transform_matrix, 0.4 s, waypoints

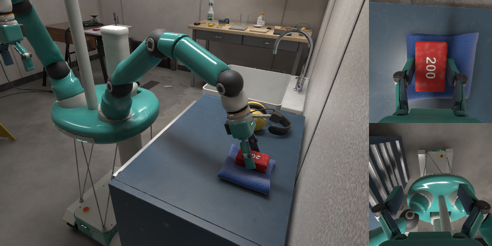R 365 66 228, 0 0 -100, 0 -100 0, 96. L 207 817 43, 0 43 -90, 100 1 0, 56. Camera 776 876 491, -76 -38 -53, -46 89 2
right matrix: 1.000 0.001 -0.001 0.365 0.001 -1.000 0.000 0.066 -0.001 0.000 -1.000 0.228; gripper: 0.096
left matrix: -0.008 1.000 -0.001 0.207 0.905 0.008 0.426 0.817 0.426 0.002 -0.905 0.043; gripper: 0.056

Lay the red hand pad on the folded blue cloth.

right matrix: 1.000 0.001 0.000 0.365 0.001 -1.000 0.000 0.066 0.000 0.000 -1.000 0.229
left matrix: -0.006 1.000 -0.003 0.207 0.905 0.007 0.426 0.817 0.426 0.000 -0.905 0.043; gripper: 0.081
